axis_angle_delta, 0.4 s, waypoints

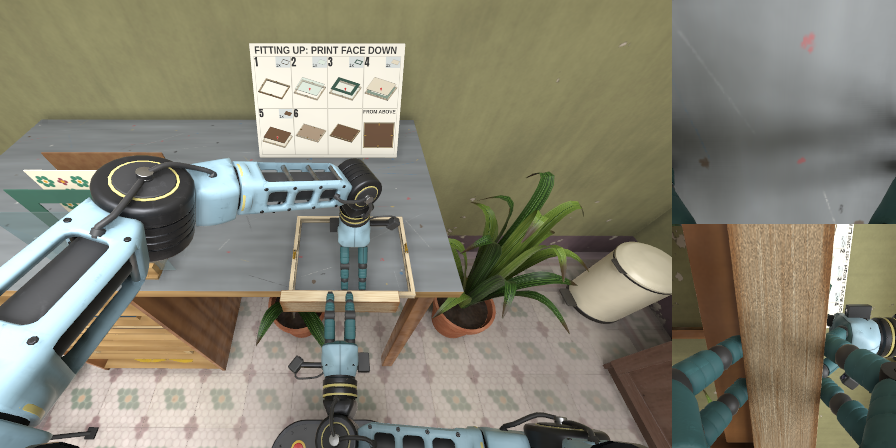R 362 -8 868, 100 -1 -1, 1 0 100, 47, tips 18 -32 131, 19 32 130, -19 32 130, -19 -32 131. L 490 -38 863, 0 0 -100, -100 1 0, 112, tips 19 90 117, 19 -88 118, -19 -88 118, -19 90 116. Base. Head 0 51. Camera 127 0 1431, 62 0 -78, 0 -100 0

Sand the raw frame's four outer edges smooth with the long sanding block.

right position: 0.6 -0.4 0.1; rotation: 0.53 -0.67 -0.51 0.3; gripper: 3.2; thumb: 0.0 2.2 -0.6; index: 0.1 -3.3 -1.2; middle: 0.1 -3.4 -1.2; ring: -0.1 3.5 -1.3
left position: -0.3 0.0 -0.7; rotation: 0.24 -0.92 0.33 0.7; thumb: 0.0 2.4 -3.3; index: 0.0 -3.0 -4.7; middle: 0.0 -3.0 -4.6; ring: 0.0 2.7 -4.4
base: 0.0 0.0 0.0
head: -0.2 -0.1
